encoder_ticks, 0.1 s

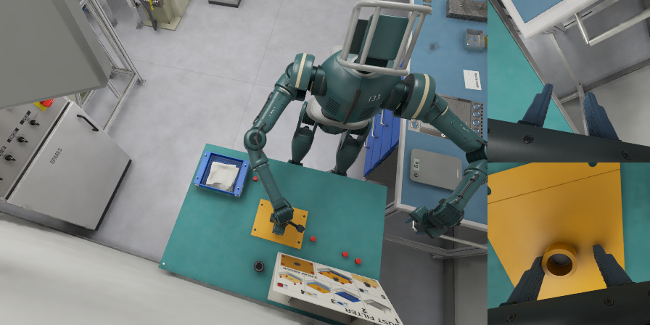R joints 78 22 -100 61 -93 72 -49, 566 -152 22, 0 0 -100, 100 0 0, 66. L joints 55 64 -57 99 77 -93 -10, 447 366 115, 0 -1 -100, 64 77 -1, 44. Torso joints 432. Base. Camera 817 -179 1251, -37 -16 -91, -28 96 -5
2934,2293,914,2744,986,2871,1492,66,2679,2782,1395,3176,2921,991,1938,44,432,0,0,2048

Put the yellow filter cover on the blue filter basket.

2935,2303,912,2769,981,2869,1509,66,2679,2782,1395,3176,2921,990,1938,44,432,0,0,2048
